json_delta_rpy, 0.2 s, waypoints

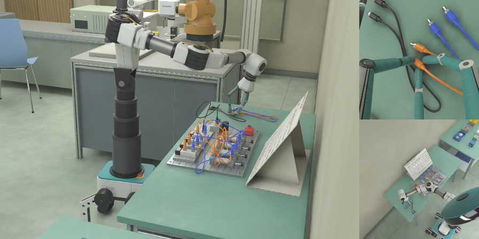R 575 25 14, -34 7 -94, 92 -18 -34, 16, tips 0 -15 199, 13 7 199, -12 7 200. Base. Camera 683 -2142 787, -17 92 -36, 98 19 3

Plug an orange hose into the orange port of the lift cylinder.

{"arm": {"position": {"x": -4.3, "y": -0.3, "z": -3.1}, "rotation": {"roll": 0.0, "pitch": 0.1, "yaw": 0.1}, "grip": 0.07, "thumb": {"thumb_x": 0.0, "thumb_y": -1.8, "thumb_z": 1.0}, "index": {"index_x": -4.0, "index_y": -2.0, "index_z": 0.0}, "middle": {"middle_x": 5.0, "middle_y": -2.0, "middle_z": 0.0}}}
